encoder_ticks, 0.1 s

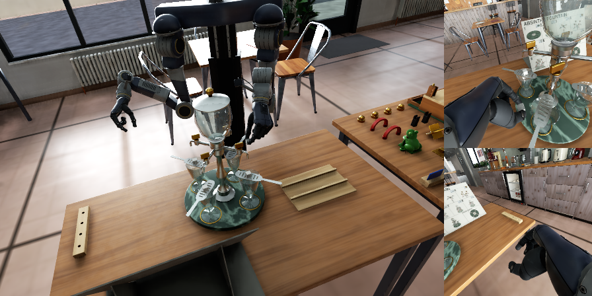R joints 25 4 55 119 54 -104 -2, 317 -397 179, 46 54 -71, 77 -64 1, 16, tips 15 25 124, 15 69 126, 6 43 74, -10 40 66, -22 39 59. L joints -25 8 17 126 -2 -88 40, 449 119 185, 19 -43 -88, -92 -40 0, 4, tips 15 -33 124, 16 -59 125, 7 -44 65, -10 -43 57, -22 -41 52. Torso joints 540. Base. Camera 1248 142 765, -79 -13 -61, -8 99 -10
2334,2097,2677,3406,2662,867,2020,16,15,25,124,15,69,126,6,43,74,-10,40,66,-22,39,59,1759,2135,2244,3483,2029,1045,2501,4,15,-33,124,16,-59,125,7,-44,65,-10,-43,57,-22,-41,52,540,0,0,2048

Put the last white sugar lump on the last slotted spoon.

2334,2097,2678,3406,2663,867,2020,15,15,25,125,15,69,126,6,43,74,-10,40,66,-21,40,59,1718,2152,2206,3446,1968,1063,2564,0,15,-40,123,17,-51,123,7,-44,65,-10,-43,57,-22,-41,52,540,0,0,2048
